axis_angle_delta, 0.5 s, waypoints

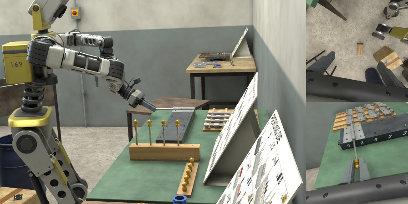R 508 62 43, 80 -27 -53, -32 -95 0, 13. L 308 275 143, -1 0 -100, -99 -17 0, 110. Base. Camera 270 -1882 511, 12 97 -22, 99 -13 -5

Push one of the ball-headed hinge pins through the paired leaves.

right position: 0.7 -0.3 0.1; gripper: 0.0
base: 0.0 0.0 0.0
